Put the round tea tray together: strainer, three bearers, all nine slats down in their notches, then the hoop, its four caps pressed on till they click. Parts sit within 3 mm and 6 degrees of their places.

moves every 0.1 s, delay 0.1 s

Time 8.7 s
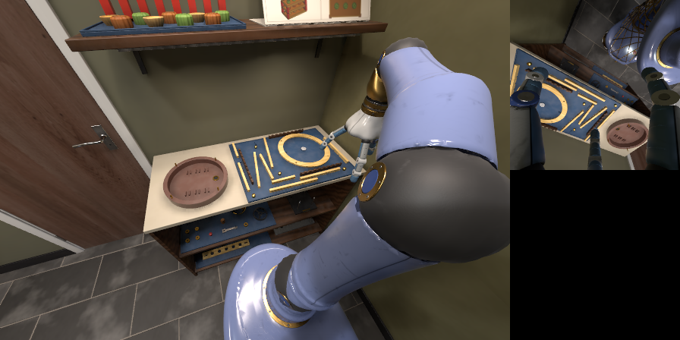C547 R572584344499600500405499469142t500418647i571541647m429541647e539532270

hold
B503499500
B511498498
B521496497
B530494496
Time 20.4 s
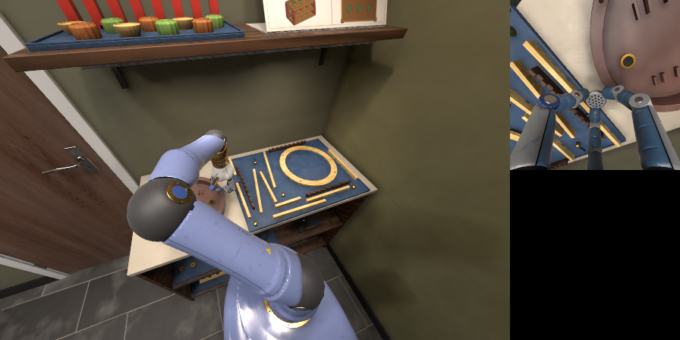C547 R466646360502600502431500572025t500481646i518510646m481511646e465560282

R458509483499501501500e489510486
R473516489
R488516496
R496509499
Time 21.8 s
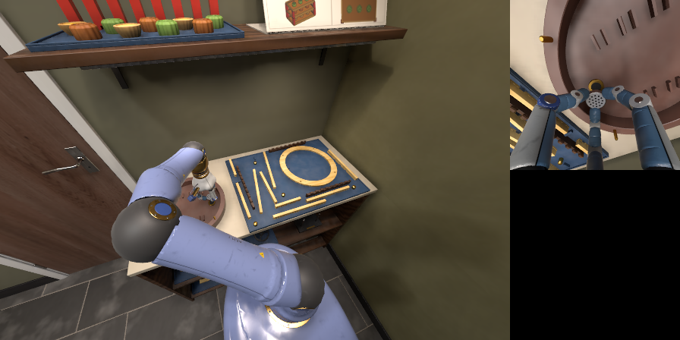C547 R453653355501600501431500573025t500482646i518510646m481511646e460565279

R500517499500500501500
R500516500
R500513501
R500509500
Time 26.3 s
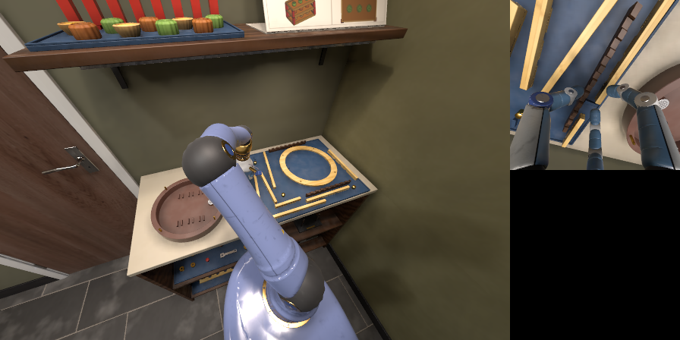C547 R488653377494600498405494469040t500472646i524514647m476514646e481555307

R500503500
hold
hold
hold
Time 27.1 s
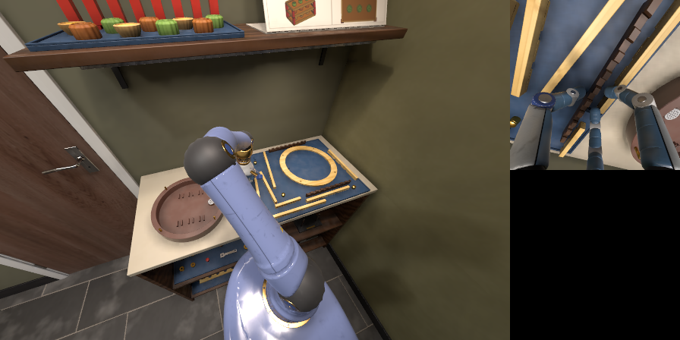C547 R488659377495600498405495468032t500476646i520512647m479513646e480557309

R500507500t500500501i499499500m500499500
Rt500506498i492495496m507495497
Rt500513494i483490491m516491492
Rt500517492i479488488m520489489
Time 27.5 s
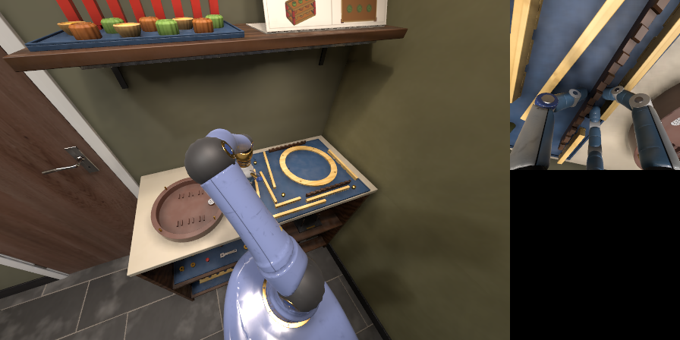C547 R488661377495600499405495468015t500483644i512507643m487507644e480558309

R500500500t500511495i487492493m513493493
Rt500504499i501497501m498498501
Rt500501500i503499502m496500502
Rt500500501i504500503m495501503
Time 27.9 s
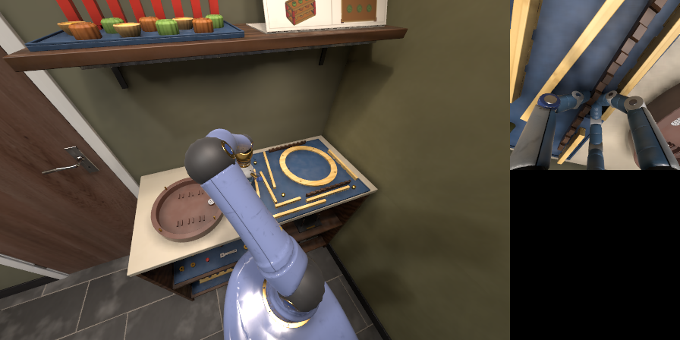C547 R488661377495600499405495468008t500484645i507506642m492506642e480558309

Rt500499501i506501503m494502503
R501499501499499500500t500498501i506502502
Rt500500501i503501501m497501502
R501499501t500499500i504501501m498501501
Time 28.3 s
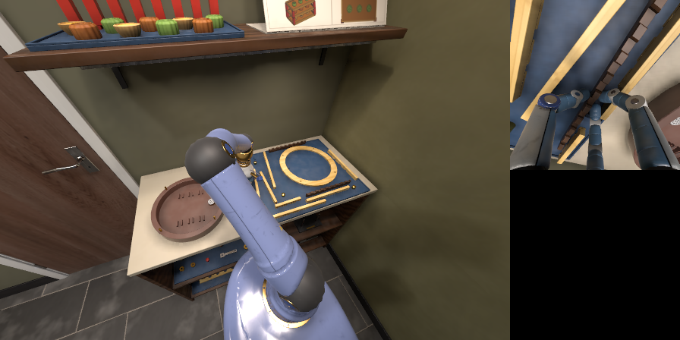C547 R489661378495600498406494467016t500482646i512508645m486508645e480558310

R501499501t500498501i505502502m496502502
hold
hold
hold
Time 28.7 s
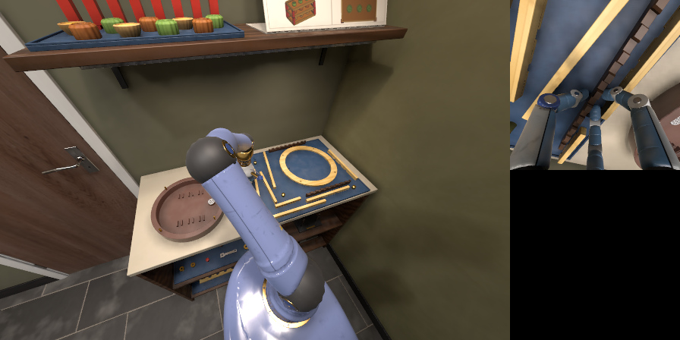C547 R489660378495600498406494467023t500480647i517510647m483510647e480558310

hold
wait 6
Rt500502500i498499500m502499500
Rt500502499i498499499m502499499
Rt500505498i494496497m506496497
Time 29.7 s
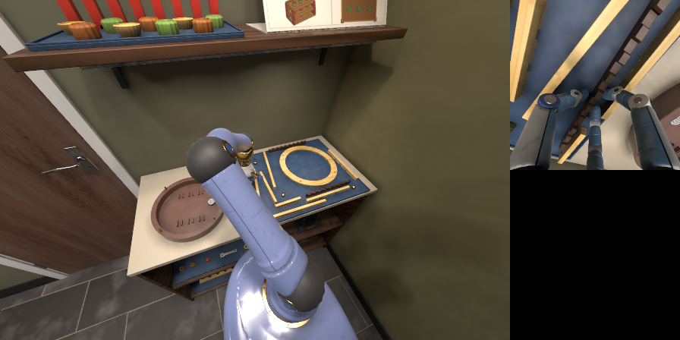C547 R489660378495600498406494467022t500481647i516510647m483510647e480558310

Rt500503500i497498500m503498500
Rt500502499i498498499m503498499
Rt500503499i497498499m503498499
Ri497498498m503498498
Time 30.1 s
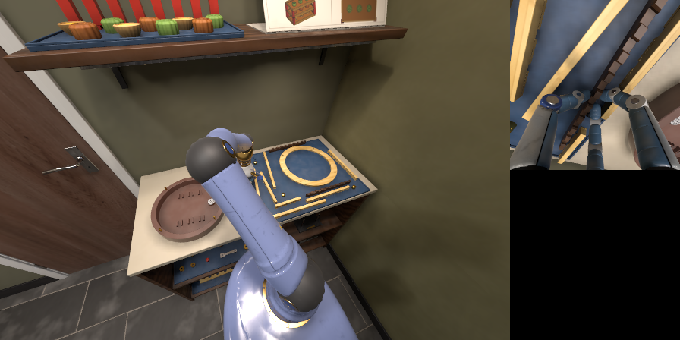C547 R489660378495600498406494467015t500484646i513508646m487508646e480558310

Rt500504499i496497499m503497499
Ri497498499
Ri498498499m502498499
Rt500504498i499497499
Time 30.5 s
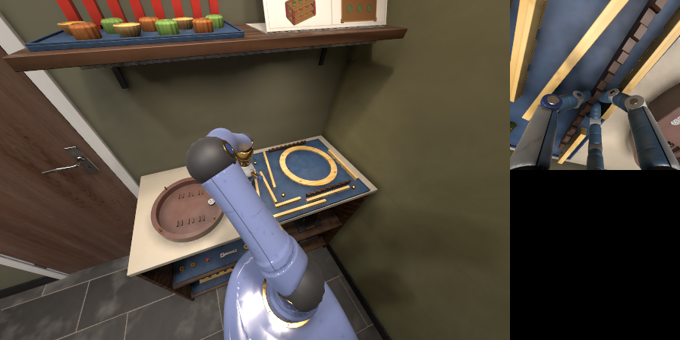C547 R489660378495600498406494467012t500484646i510507645m489507645e480558310

R500499500m502497499
R500494500e498499497
R500487500e500496494
R498476499e503491489
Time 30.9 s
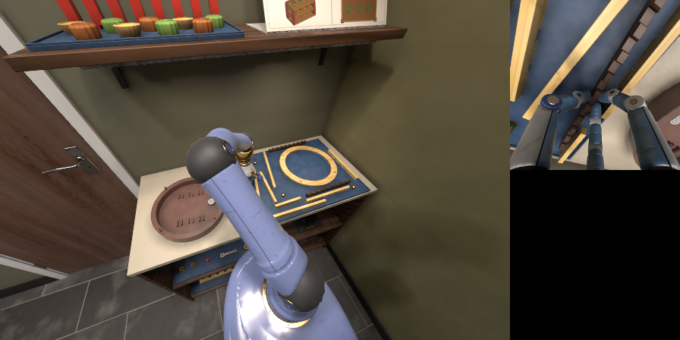C547 R489659378495600498406494467011t500484646i511507645m489507645e480557309

R494466496e504487484
R483464491500501500500
R470468485500502499500
R459477481500502498500t500505498m500497499
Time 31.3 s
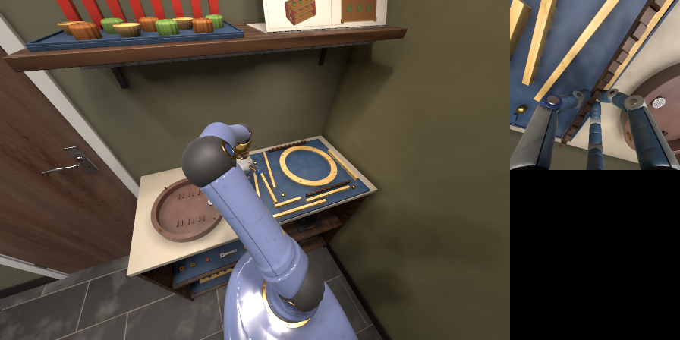C547 R484646375495600498405494468011t500484646i511507645m489507645e481552300

R455485479500502499500e488498474
R454492478500503499500
R453496477
R452499477500502499500
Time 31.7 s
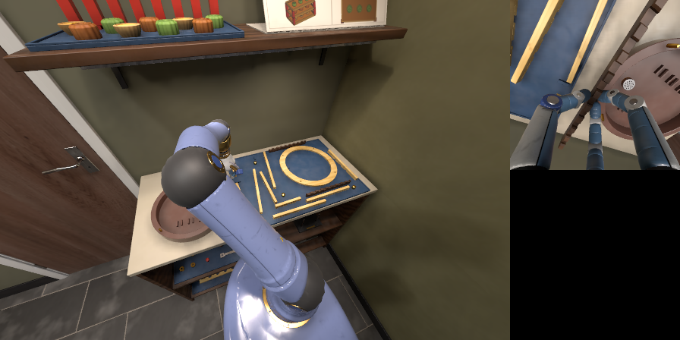C547 R465640367497600499404497472011t500484646i511507645m489507645e476551290

R452500478500502499500i500497499e484509483
R452501478500503499500e482511484
R452502477e483512485
R453504478500502500500e484512487
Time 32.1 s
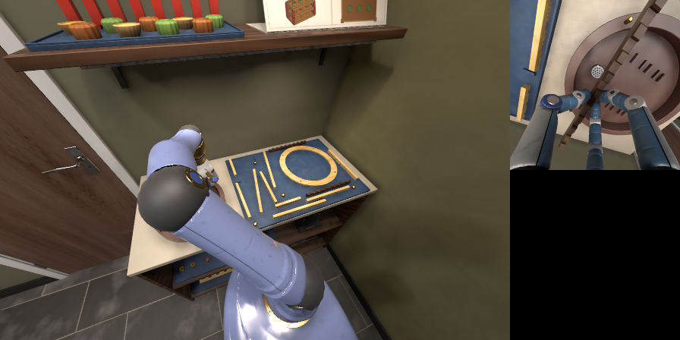C547 R445640357499600499403499475011t500484646i511507645m489507645e469555283

R456506479500502500500e485514489
R468510485500502500500
R483515491
R494513497
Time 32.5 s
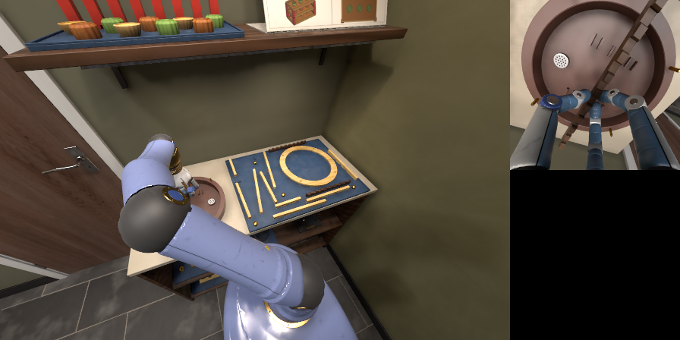C547 R430643350500600500403500478011t500484646i511507645m489507645e464560280

R499507500
hold
hold
hold
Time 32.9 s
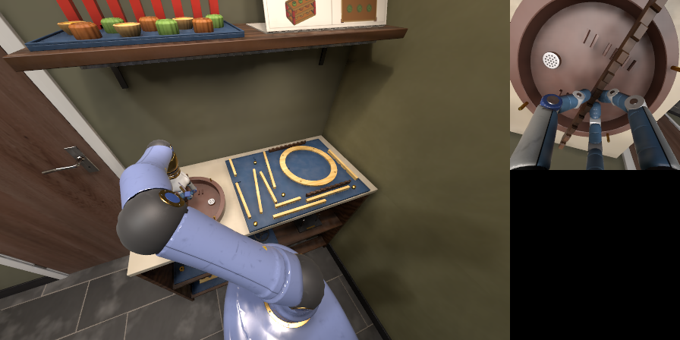C547 R429646350499600500403499478011t500484646i511507645m489507645e464561280

R501507500
R501514501
R500519501
R500519501
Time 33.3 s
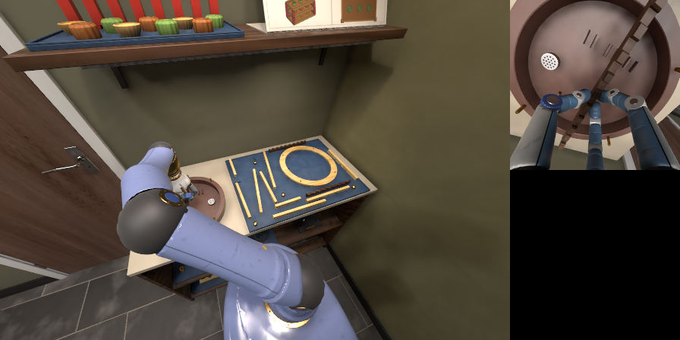C547 R429650350499600499403499478011t500484646i511507645m489507645e462562281

R501519501e493509501
R501518500
R500515500
R500511500
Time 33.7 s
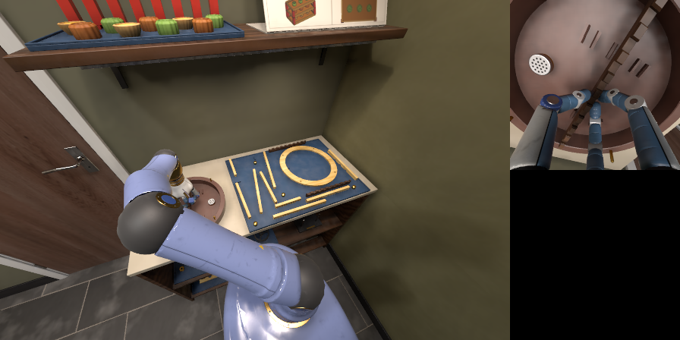C547 R429658350499600499403499478011t500484646i511507645m489507645e460566282

R500507500
R500504500
hold
hold
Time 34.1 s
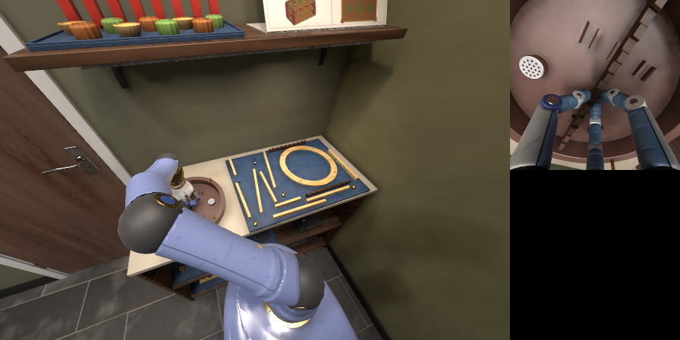C547 R429661350499600500403499478011t500484646i511507645m489507645e459567282

hold
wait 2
Rt500502499i500498500m500498500
Rt500501500i499500500m501500500
Rt500499500i501501500m499501500
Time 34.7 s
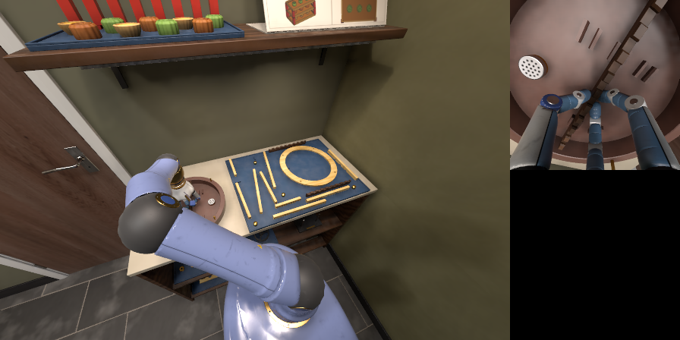C547 R429661350499600500403499478012t500484646i511507645m489507645e459567282

Rt500498500i502501500m498501500
Rt500497500i503501500m497501500
Rt500497500i503501500m497501500
hold
